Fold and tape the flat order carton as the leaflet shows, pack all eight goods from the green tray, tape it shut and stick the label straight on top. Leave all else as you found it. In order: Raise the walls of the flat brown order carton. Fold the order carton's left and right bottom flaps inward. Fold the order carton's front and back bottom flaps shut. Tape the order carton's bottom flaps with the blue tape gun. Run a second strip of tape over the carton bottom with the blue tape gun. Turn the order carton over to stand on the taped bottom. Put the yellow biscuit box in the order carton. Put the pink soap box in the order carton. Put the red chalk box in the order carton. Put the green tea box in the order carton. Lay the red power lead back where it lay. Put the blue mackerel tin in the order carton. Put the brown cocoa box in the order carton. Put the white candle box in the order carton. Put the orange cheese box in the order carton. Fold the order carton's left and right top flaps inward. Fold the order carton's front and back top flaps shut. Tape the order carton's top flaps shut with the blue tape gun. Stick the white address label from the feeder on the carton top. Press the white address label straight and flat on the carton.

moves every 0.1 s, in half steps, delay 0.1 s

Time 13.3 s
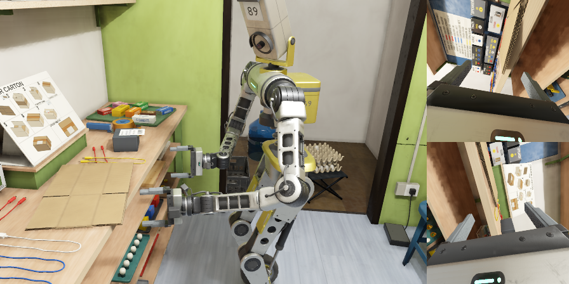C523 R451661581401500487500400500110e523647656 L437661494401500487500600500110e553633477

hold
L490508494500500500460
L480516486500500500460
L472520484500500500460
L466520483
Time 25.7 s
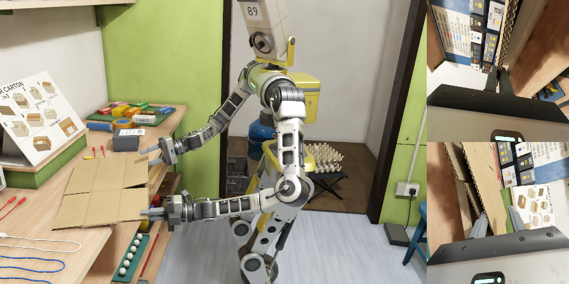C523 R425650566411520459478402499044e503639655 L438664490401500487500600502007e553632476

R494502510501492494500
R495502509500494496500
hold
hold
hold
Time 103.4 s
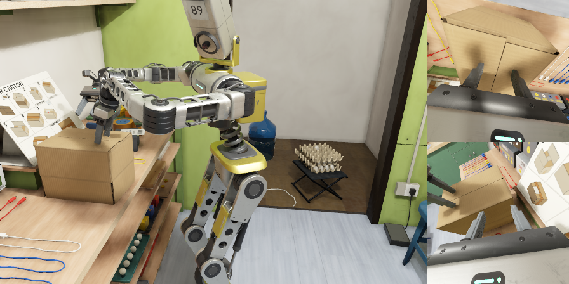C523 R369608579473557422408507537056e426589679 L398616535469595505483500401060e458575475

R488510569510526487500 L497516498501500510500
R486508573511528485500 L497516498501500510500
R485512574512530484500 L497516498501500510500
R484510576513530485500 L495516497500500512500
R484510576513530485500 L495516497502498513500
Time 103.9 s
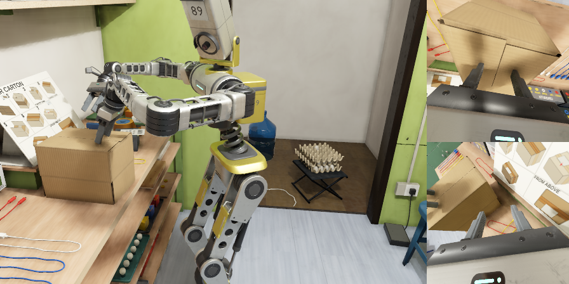C523 R366610597463567436421514559056e433583686 L398616535460591507483500401060e460576472

R485512579512530484500 L495516497502498513500
R486512580512530484500 L495516497500500512500
R487512578512530486500 L496516495500500512500
R487514578511528488500 L498516496502500513500
R490512577510524487500 L495516497500500512500
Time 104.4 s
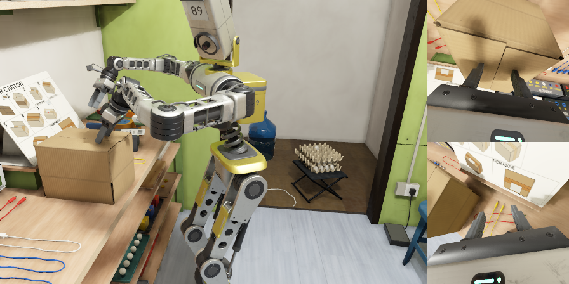C523 R363613619458579455443515581056e440580690 L398616535448585509483500401060e463578469

R491512576510522487500 L495516497501500510500
R491514571509522489500 L495516497501500510500
R491518568509520489500 L497516498501500510500
R492522569509520489500 L497516498501500510500
R494526570509520492500 L497516498501500510500
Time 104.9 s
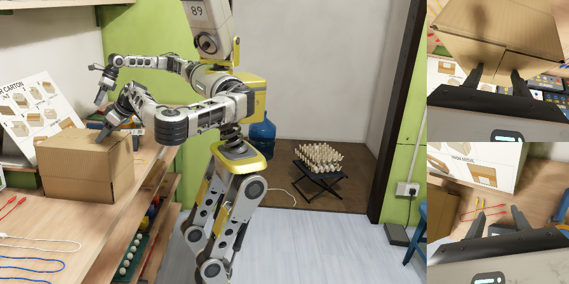C523 R362617639459586470462514592056e444578693 L398616535438578511483500401060e466580466

R495530569509520492500 L497516498500500507500
R494532566508520491500 L496516495500500507500
R494534566508518491500 L496516495500500507500
R495534564508518491500 L495516497500498504500
R495536562508518491500 L495516497500498504500
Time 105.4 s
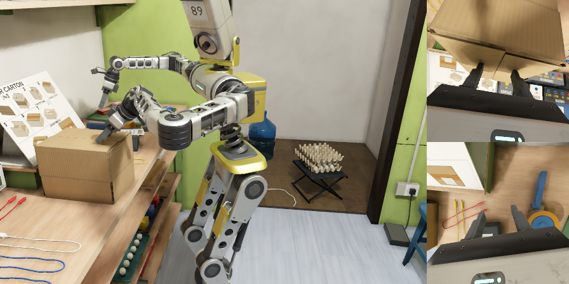C523 R361625660463592486483509598056e448577695 L398615535430571512483500401060e469582464

R494536559506516490500 L495516497500500504500
R496536555505516491500 L498516496499500502500
R497534554507516492500 L499516497500500500500
R498534552507514492500
R498534547507514492500
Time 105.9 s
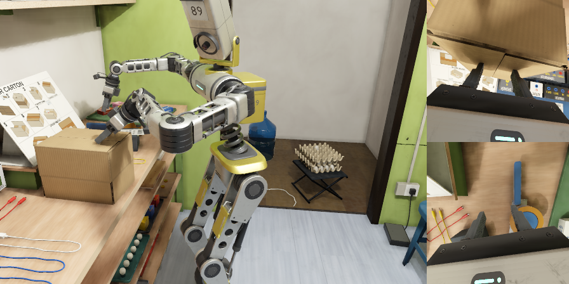C523 R360634674469595495497504600056e447578694 L398615535427567513483500401060e470584463

R497530545506514494500
R497528542506512494500
R497526537505510496500
R498524531505508496500
R500514521502506497500
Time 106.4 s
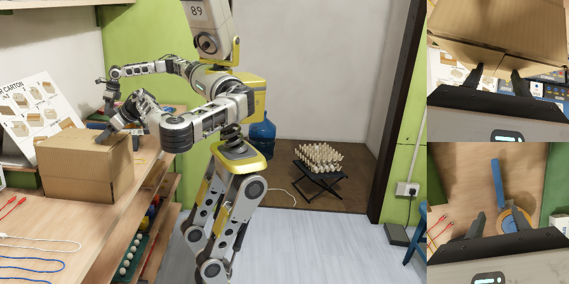C523 R360642685474597502508500600056e445580693 L398615535427567513483500401060e470584463

hold
hold
hold
R498502499
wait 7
R498514499500500500488
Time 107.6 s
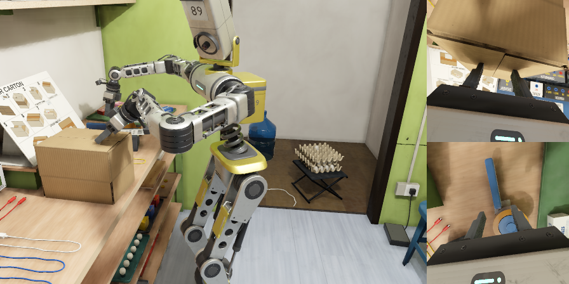C523 R360643687475597503510499600056e445580693 L398615535427567513483500401060e470584463

R497528498500502500500
R496540500499502502500
R494544499499502502500
R493548500
R490548501
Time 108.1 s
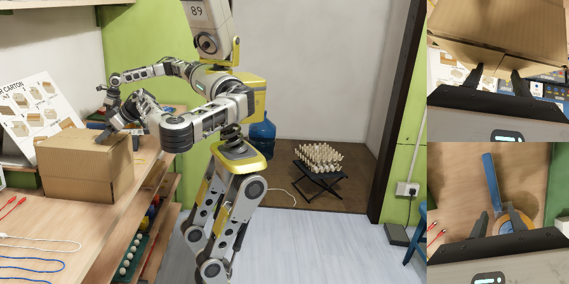C523 R359653687475597503511500599044e442583692 L398615535427567513483500401060e470584463

R488546500
R488542500e481510489
R488538500
R488528500
R496520500
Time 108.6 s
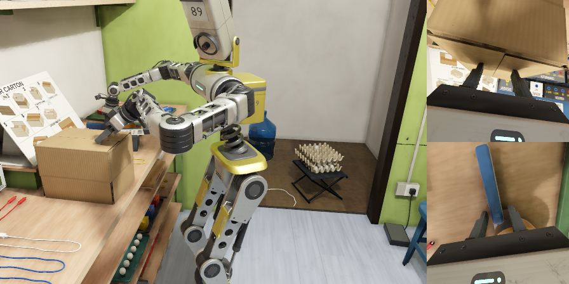C523 R356664687474597503511500599044e438586689 L398615535427567513483500401060e470584463

hold
hold
hold
R497498498500502500460
R497498498500502500460
R497500498500500500467
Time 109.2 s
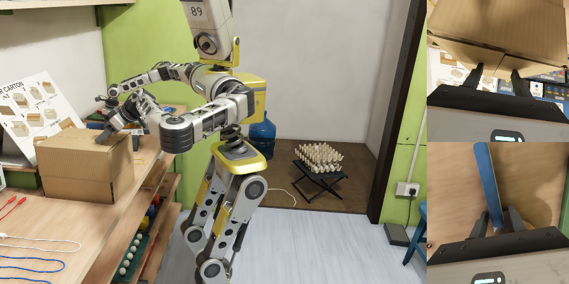C523 R356665687474597503512500599022e437587688 L398615535427567513483500401060e470584463

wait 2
R498498499
R498494499
R498490499
R500484500
R500482500
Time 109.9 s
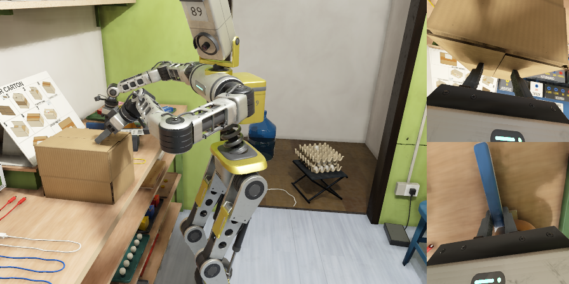C523 R355664687474596503512500599022e437587689 L398615535427567513483500401060e470584463

R500482500
R500482500
R500486500499500497500
R500492500
hold
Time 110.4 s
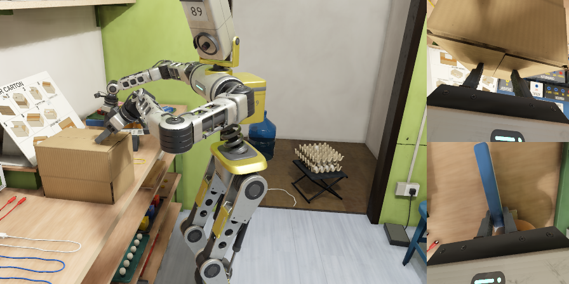C523 R355660687474597503512500599022e438585689 L398615535427567513483500401060e470584463

hold
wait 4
R504484493500498500500
R506468485498496503500
R508458482495494504500 L502516497
R508458482495494504500
